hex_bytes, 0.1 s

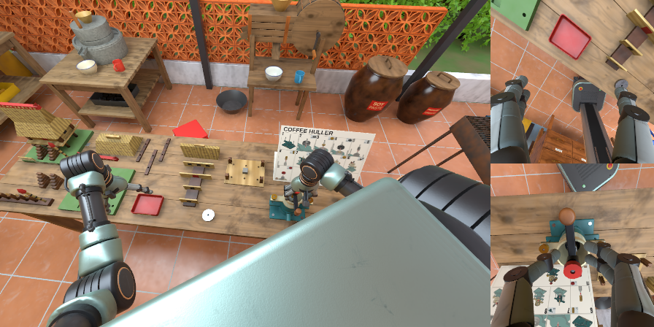R 201 695 291, 0 100 1, -100 0 10, 36, tips 0 -27 145, 12 25 146, -12 27 146. L -429 668 269, 0 100 0, 90 0 44, 126, tips 0 75 145, 12 -74 147, -12 -74 147. Base. Head -26 57. Camera 1680, 0 84 54, 100 0 0

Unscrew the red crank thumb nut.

7588417FF800800800B77800800800800800800800800800800800800800800800000800800800800800800800800800800800800800800
